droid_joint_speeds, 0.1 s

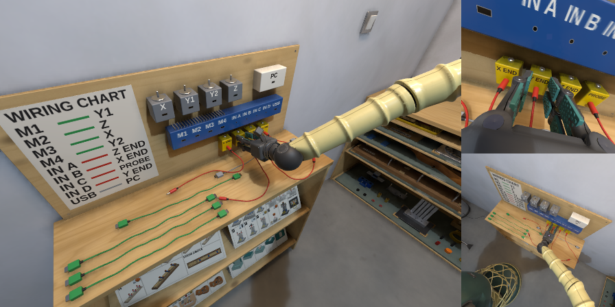R joints 119 56 34 123 -4 56 120, 801 -318 901, 95 0 -31, 0 -100 0, 32. Torso joints 580. Camera 278 96 1387, 64 -42 -64, -55 -84 1

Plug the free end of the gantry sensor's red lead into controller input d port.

[0.05, 0.04, -0.02, 0.07, 0.02, 0.02, -0.04, 0.72, 0.000]
